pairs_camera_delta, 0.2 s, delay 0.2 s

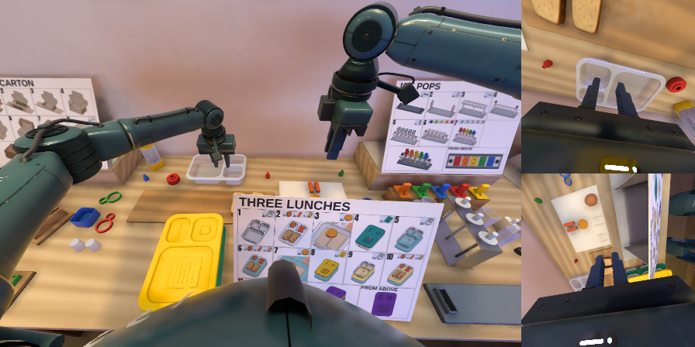R 152 -49 418, 0 71 70, -6 70 -71, 15. L -136 -35 687, 0 58 81, -100 -1 1, 30. Base. Head 6 45. Camera 578, 0 -71 -70

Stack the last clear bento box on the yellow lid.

R: position x=+0 y=+0 z=+0 | L: position x=-10 y=-11 z=+38 rotation rx=+0.2 ry=+0.5 rz=+0.4 | base forward=+0 left=+0 turn_left=+0.0
